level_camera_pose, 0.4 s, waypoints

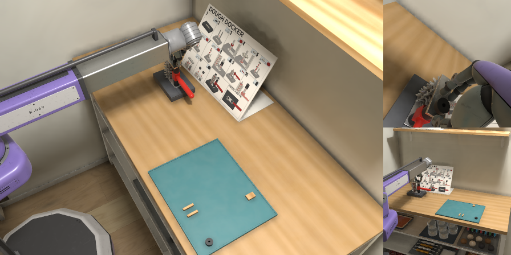R -61 1008 1159, 1 100 0, -42 1 91, 32, tips 15 24 122, 24 71 123, 6 71 123, -9 31 78, -18 32 70. Base. Camera 1172, 0 78 63, 100 0 0
R485752540501600500458501591032t500500500i500500500m500500500r500500500l500500500 B500500500

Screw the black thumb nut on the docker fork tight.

R485752540501600500459501591022t500505500i500493500m500495500r500500499l500500501
